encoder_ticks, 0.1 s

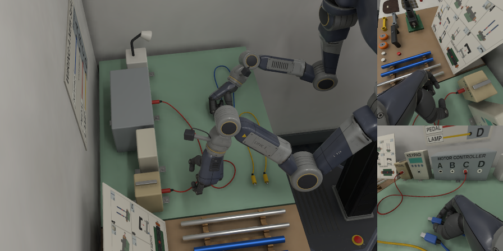R joints 83 3 -75 102 42 -65 8, 474 -120 14, 5 67 -74, 100 -8 0, 3, tips 16 32 124, 16 57 125, 6 43 73, -10 40 64, -22 39 58. L joints 7 50 -19 78 -2 -108 110, 626 198 142, 43 -39 -81, -1 -90 43, 15, tips 17 -26 106, 17 -68 108, 6 -43 74, -10 -40 66, -22 -39 59. Torso joints 530. Base. Camera 718 954 1306, -7 -63 -77, -99 14 -2
2991,2085,1195,3214,2521,1308,2134,3,16,32,124,16,57,125,6,43,73,-10,40,64,-22,39,58,2124,2622,1837,2933,2023,825,3296,15,17,-26,106,17,-68,108,6,-43,74,-10,-40,66,-22,-39,59,530,0,0,2048

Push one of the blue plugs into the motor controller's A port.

2966,2130,1190,3234,2531,1311,2191,0,16,41,122,17,50,123,6,43,70,-10,40,62,-20,40,56,2124,2623,1837,2933,2023,825,3297,15,17,-26,106,17,-69,108,6,-43,74,-10,-40,66,-22,-39,59,530,0,0,2048
